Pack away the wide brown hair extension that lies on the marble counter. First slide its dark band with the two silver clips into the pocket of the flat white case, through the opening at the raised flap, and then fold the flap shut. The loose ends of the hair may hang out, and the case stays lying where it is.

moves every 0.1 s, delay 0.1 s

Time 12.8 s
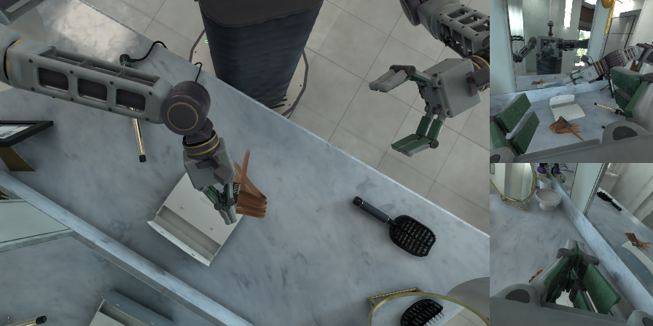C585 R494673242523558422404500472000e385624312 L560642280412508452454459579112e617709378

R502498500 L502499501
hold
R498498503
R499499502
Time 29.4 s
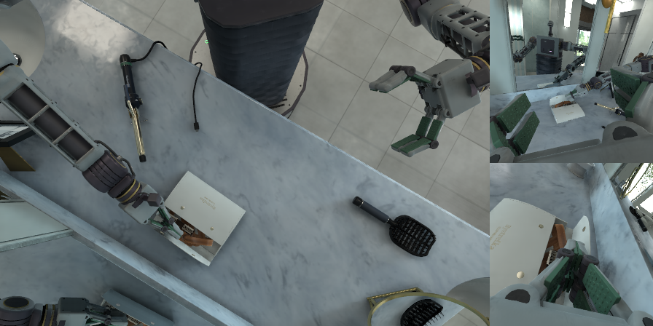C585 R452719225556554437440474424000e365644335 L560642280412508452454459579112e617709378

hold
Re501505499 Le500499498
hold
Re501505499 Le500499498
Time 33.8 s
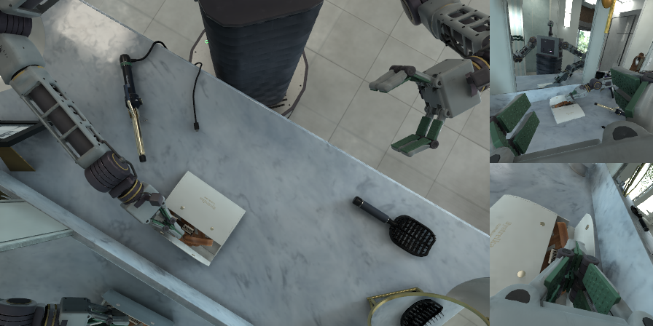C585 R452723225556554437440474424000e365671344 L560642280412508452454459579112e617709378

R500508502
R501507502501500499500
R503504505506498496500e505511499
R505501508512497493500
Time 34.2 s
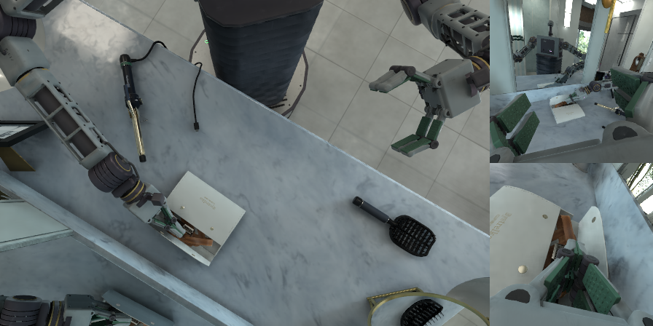C585 R452727225557554438440476424000e366673344 L560642280412508452454459579112e617709378

R507500510514496491500
R507497508512496492500
R504490505
R500484501499501501500
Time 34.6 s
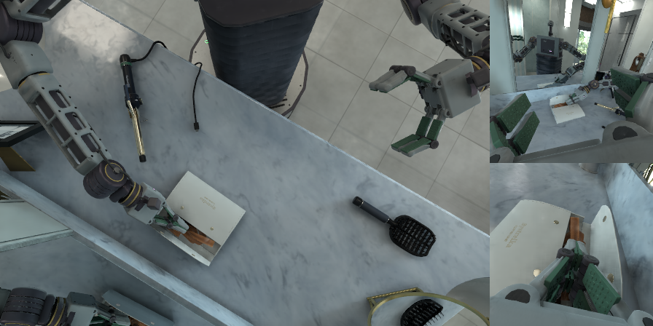C585 R454727229566557452443498418000e367675343 L560642280412508452454459579112e617709378

R496486496494504504500
R493493493492505505500
R495501495495503503500
R499506499
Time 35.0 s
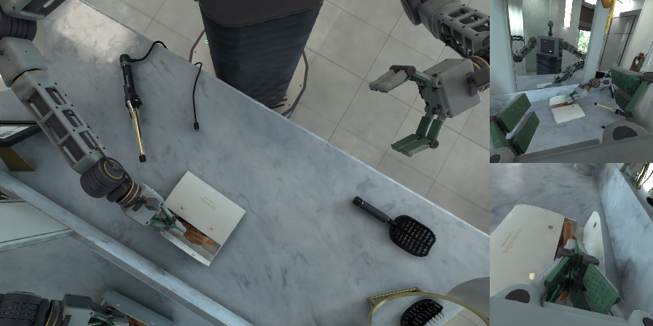C585 R452723226561556444439488422000e366672344 L560642280412508452454459579112e617709378

R500509500499501500500
R500508502500500500500
R503504505503498498500
R505500507505497497500
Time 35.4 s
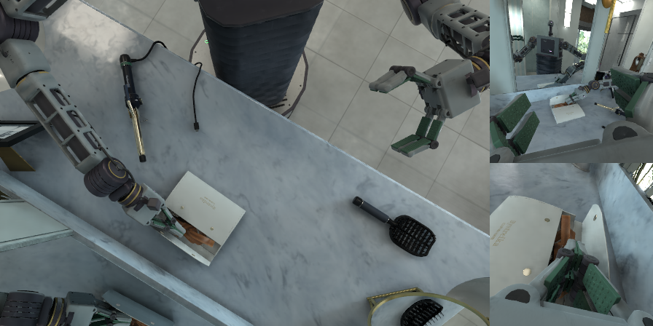C585 R452727226561556444439489422000e367674344 L560642280412508452454459579112e617709378

R505499507506496496500
R505497507506496496500
R503490505502498499500
R500484501498501502500
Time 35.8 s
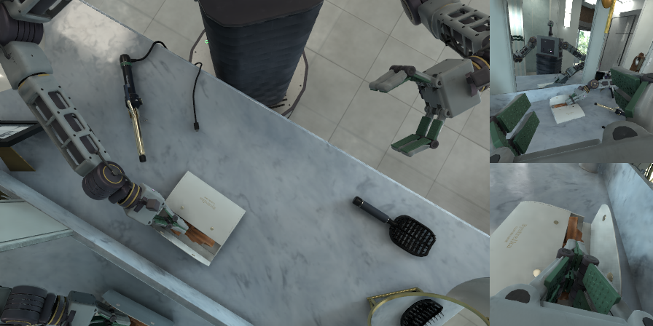C585 R454727229567557452443499418000e367675343 L560642280412508452454459579112e617709378

R496487496494504504500
R494493493493505504500
R496500495495503503500
R498505498
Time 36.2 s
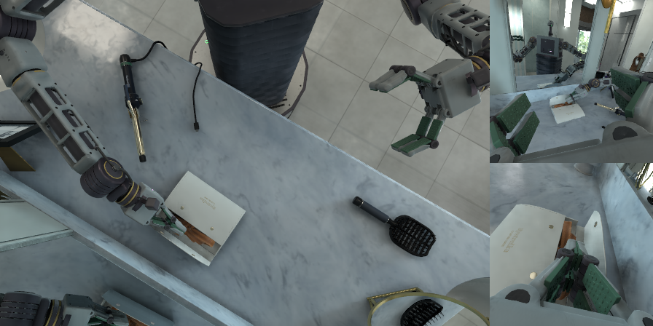C585 R452723226561556444439488422000e366672343 L560642280412508452454459579112e617709378

R500509501499501500500
R501509502500500500500
R502505504503498499500
R504500506505497497500
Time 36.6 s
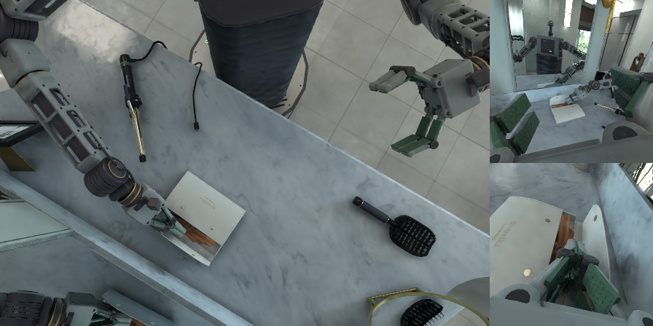C585 R453727226561556444439489422000e367674343 L560642280412508452454459579112e617709378

R505499508506496496500
R505497508505496496500
R503490505
R501482501499502501500
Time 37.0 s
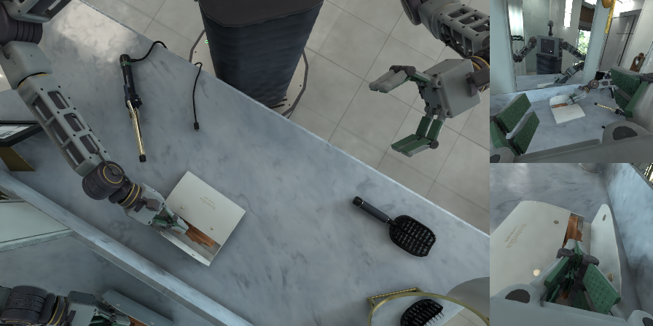C585 R454727229567557452443498418000e367675343 L560642280412508452454459579112e617709378

R499469498498506502500
R497460496497510501500
R497458496497512501500
R497460496498511501500e496489501
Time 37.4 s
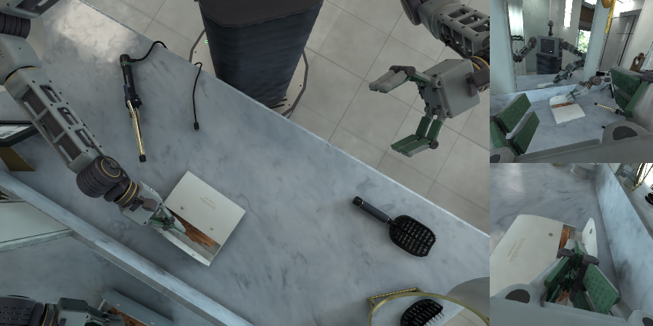C585 R453713227560556443434494425000e363663344 L560642280412508452454459579112e617709378

R498473497499507500500
hold
hold
hold
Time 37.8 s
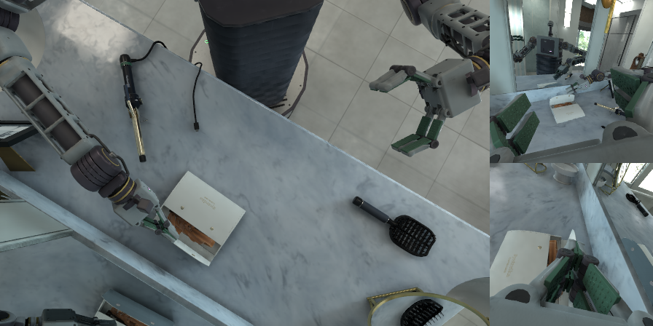C585 R453705226554556437428493431000e363662344 L560642280412508452454459579112e618709378

R496514505497497502500
R491530508495493504500
R489536509495491505500
R489534508496492505500
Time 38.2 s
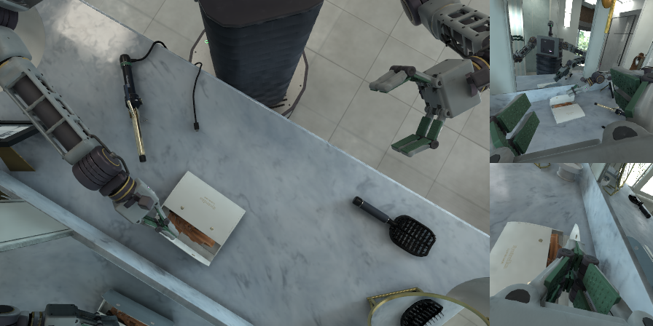C585 R450714227557555439433487427000e362662346 L560642280412508452454459579112e618709378

R494527506497495503500
R499518504
R500513502
R501511502501500500500
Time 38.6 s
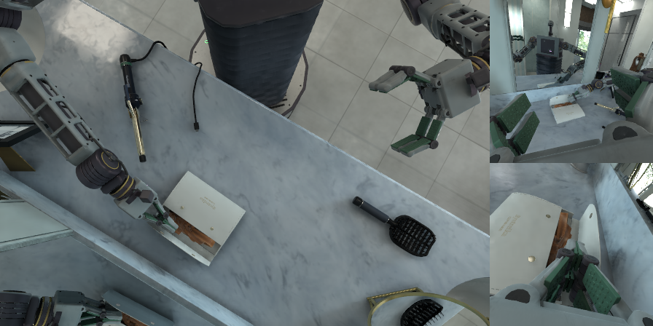C585 R448725229559555440438482423000e363666346 L560642280412508452454459579112e618709378

R502507504504499498500
R504502507507497496500
R505500509509496495500
R506498508508496494500
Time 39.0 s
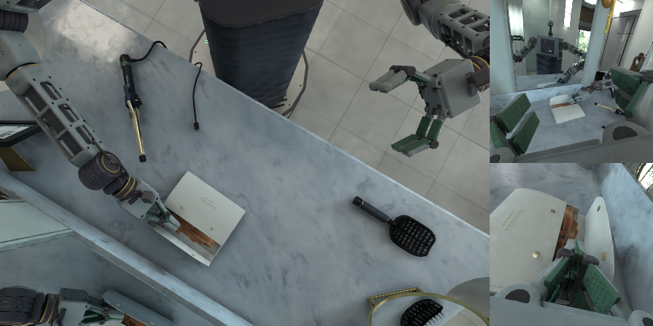C585 R449728231563557447440491420000e364669346 L560642280412508452454459579112e618709378

R504494505505497496500
R502489503
R501485501499501501500
R501483501498502502500
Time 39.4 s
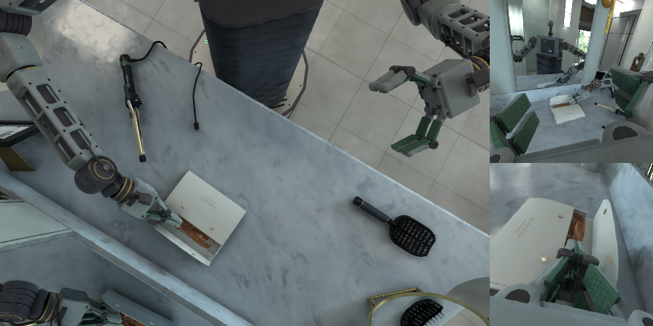C585 R450725232567557452443498418000e364668346 L560642280412508452454459579112e618709378

R502475496498505501500
R504467491498509501500
R505464490498511501500
R506464490498511501500
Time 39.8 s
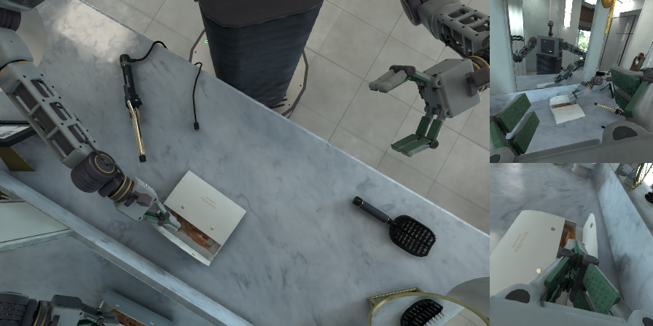C585 R452712229559557443433494426000e362661345 L560642280412508452454459579112e618709378

R505471492498509500500
R502485497
R501495500499501500500
hold
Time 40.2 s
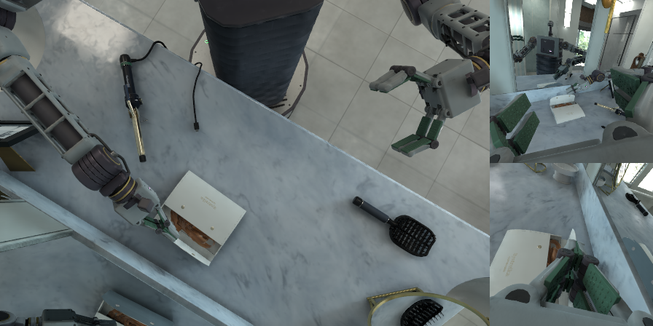C585 R453705226554556437427493432000e362660344 L560642280412508452454459579112e618709378

hold
R498499497501501499500
R496499490502503499500
R492498481503506498500
